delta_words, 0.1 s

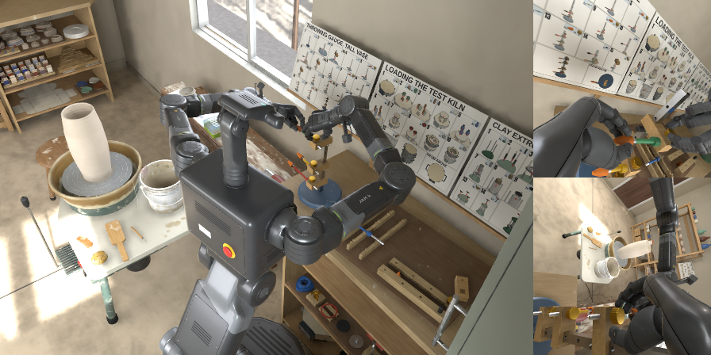R 180 1003 1325, 4 89 45, -100 0 8, 27, tips 15 26 124, 23 69 125, 6 68 125, -10 41 60, -22 40 54. L 119 1032 1423, 49 34 -80, -86 0 -52, 8, tips 15 -35 124, 23 -58 125, 6 -59 125, -10 -43 56, -22 -42 51. Base. Camera 1315, 0 67 74, 100 0 0

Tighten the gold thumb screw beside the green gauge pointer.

R left 2 away 1 ccw 22 close 4t500503500i501497500m501496500r500499506l501499505 L left 1 close 8t500491497i499503499m500506497r500500500l500500500 B500500500
